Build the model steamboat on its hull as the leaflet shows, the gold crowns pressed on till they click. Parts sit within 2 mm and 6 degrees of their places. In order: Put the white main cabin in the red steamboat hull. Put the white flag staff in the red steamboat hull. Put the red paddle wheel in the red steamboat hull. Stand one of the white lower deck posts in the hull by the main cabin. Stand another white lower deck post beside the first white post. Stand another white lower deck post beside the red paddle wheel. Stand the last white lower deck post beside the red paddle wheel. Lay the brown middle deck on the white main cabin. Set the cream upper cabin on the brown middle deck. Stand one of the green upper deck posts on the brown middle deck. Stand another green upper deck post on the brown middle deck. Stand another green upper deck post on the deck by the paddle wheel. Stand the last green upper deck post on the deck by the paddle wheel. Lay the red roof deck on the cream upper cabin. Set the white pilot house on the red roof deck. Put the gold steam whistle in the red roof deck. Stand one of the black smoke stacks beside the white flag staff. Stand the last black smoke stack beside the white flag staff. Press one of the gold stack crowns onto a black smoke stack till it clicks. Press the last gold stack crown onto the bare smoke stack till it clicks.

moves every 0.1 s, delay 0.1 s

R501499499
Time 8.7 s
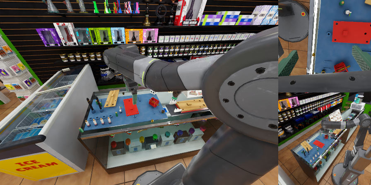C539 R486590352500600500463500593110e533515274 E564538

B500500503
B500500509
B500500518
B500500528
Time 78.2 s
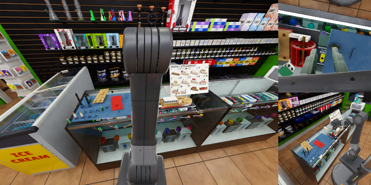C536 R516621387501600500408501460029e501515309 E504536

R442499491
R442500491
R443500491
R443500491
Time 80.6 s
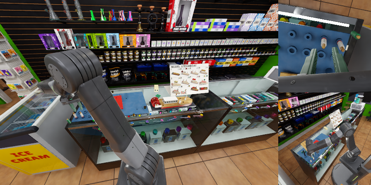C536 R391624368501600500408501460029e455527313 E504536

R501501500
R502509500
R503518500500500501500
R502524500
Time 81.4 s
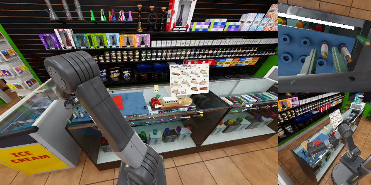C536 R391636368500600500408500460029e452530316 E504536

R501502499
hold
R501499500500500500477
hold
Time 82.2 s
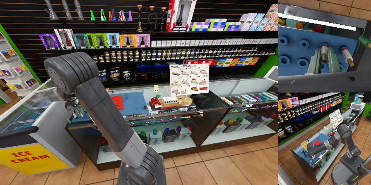C536 R391638368500600500408500460012e451530316 E504536

R501489499
R501486500
R501486500
R501491500
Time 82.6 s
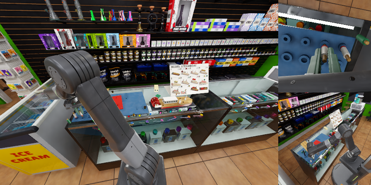C536 R391633368500600500408500460012e452529315 E504536

R501496499
hold
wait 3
R502499500
R503499500
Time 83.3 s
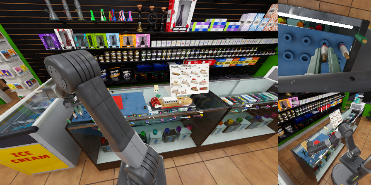C536 R391632368500600500408500460012e453529315 E504536

hold
R502500499
hold
hold
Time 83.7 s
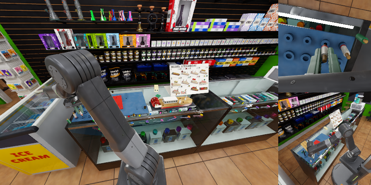C536 R392632368500600500408500460012e453528315 E504536

R510493502
R521487505
R535486509
R545488513
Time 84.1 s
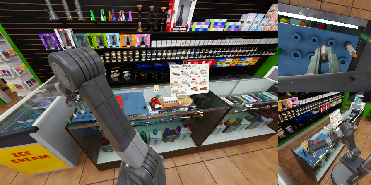C536 R398629369500600500408500460012e457527314 E504536

R552490515
R555491515
R556492515
R556492515
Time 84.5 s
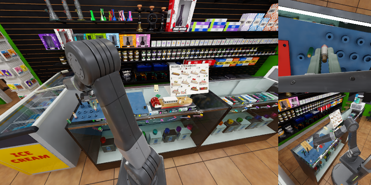C536 R419625376499600500408499460012e469521313 E504536

R556491516
R556491516
R556491516
R556491515
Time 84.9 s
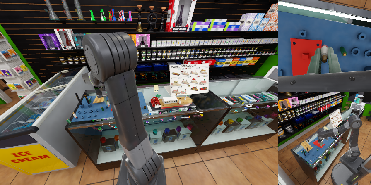C536 R443621382499600500408499460012e481518311 E504536

R556491515
R556491516
R556491516
R556492516
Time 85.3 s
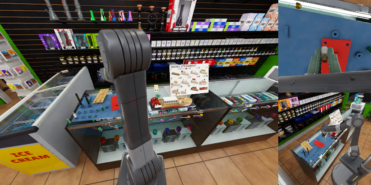C536 R466618389499600500408499460012e489516310 E504536

R556492516
R556491516
R556491516
R556492516
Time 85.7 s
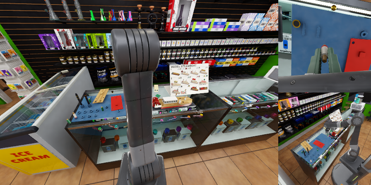C536 R490614395499600500408499460012e494516311 E504536

R555492517
R556493516
R556496516
R556499516
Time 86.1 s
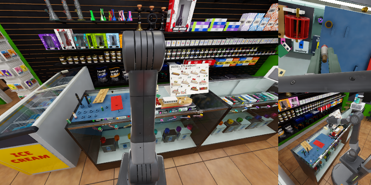C536 R513611402499600500408499460012e500517317 E504536

R553502515
R550506514
R542512512
R533517509
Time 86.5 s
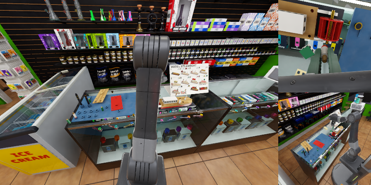C536 R535613408499600500408499460012e506520326 E504536

R522521506501500499500
R514525504
R507524501
R502519500
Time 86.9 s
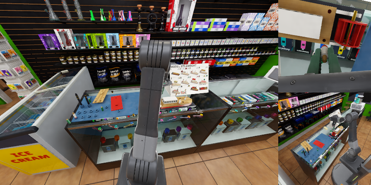C536 R544623411500600500408500460012e511524333 E504536

R500510499
hold
R499500499
hold
R499500499
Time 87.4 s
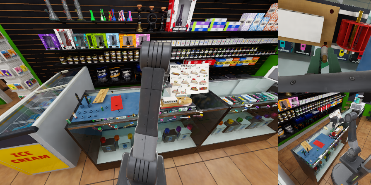C536 R544627411500600500408500460012e511525336 E504536

R499503498
R498508497
R498508497
R499506498
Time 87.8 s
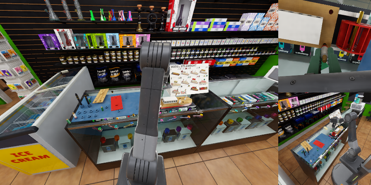C536 R544630411500600500408500460012e511525336 E504536

R500504499
R499506499
R499505499
R499505499
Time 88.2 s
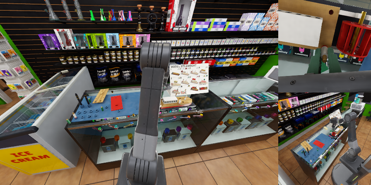C536 R544632411500600501408500460012e512526337 E504536

hold
hold
R499501499500500500514
R499501499500500500510
hold
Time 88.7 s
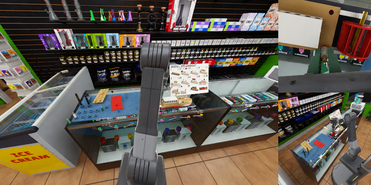C536 R544633411501600500408501460012e512526338 E504536

hold
R500499499
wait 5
R498499499
hold
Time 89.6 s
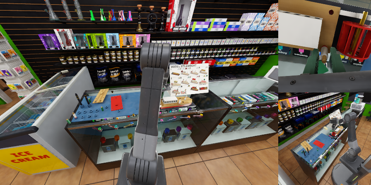C536 R544633411500600500408500460022e512526338 E504536

hold
hold
R500488499
R500478499
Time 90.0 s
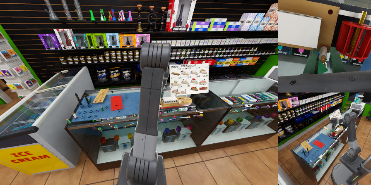C536 R543633411500600500408500460022e512526338 E504536

R498474498
R493477497
R482483495500501500500
R469489491
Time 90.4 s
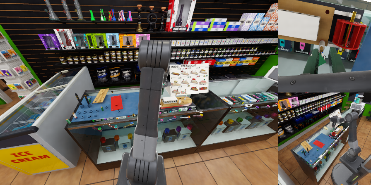C536 R541623410500600500408501460022e510524333 E504536

R457494487500502500500
R449497485500502501508
R445499484500503501500
R444499483
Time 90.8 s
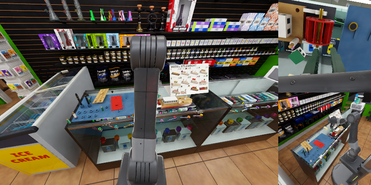C536 R523621405500600501407500463023e504520326 E504536

R444499483500502500500
R445499483500503500500
R445499484499503501500
R445499484499502501500
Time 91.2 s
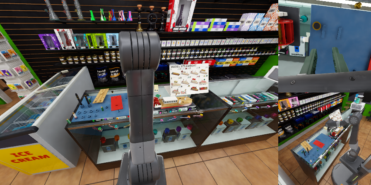C536 R499621399501600501406501466030e497518318 E504536

R445499484500502501500
R444499484500503501500
R444499484500503501500
R445499484500503501500
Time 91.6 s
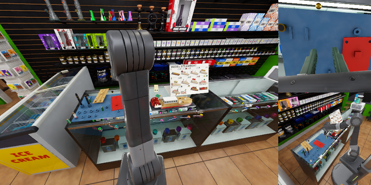C536 R475620392500600500405500470030e491517313 E504536

R445499484
R445499484500502501500
R445499484499503500500
R445499484499503500500
